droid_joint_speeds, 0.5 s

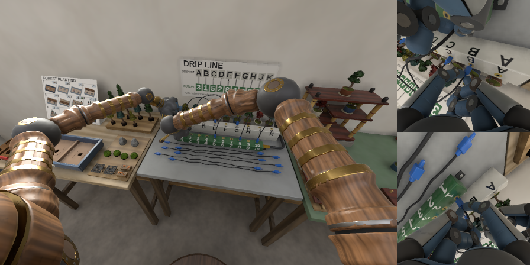R joints -8 100 -123 84 54 -65 109, 789 222 79, 71 2 -70, 70 2 71, 0, tips 0 32 124, 11 0 177, 0 -27 67, -11 0 177. L joints 54 82 -95 86 96 -40 -19, 889 245 114, 50 -51 -70, -50 50 -71, 0, tips 0 -32 124, 11 0 178, 0 27 67, -11 0 178. Torso joints 230. Base. Camera 120 17 700, 72 11 -68, 16 -99 0

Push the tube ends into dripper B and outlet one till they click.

[-0.01, -0.06, -0.01, -0.04, -0.04, 0.01, 0.01, 1.00, 0.000, 0.000, 0.000, 0.000, 0.000, 0.000, 0.000, 0.000, 0.000, 0.000, 0.000, 0.000, 0.00, -0.04, -0.02, -0.02, -0.04, 0.01, -0.02, 1.00, 0.000, 0.000, 0.000, 0.000, 0.000, 0.000, 0.000, 0.000, 0.000, 0.000, 0.000, 0.000, -0.001, 0.000, 0.000, 0.000]
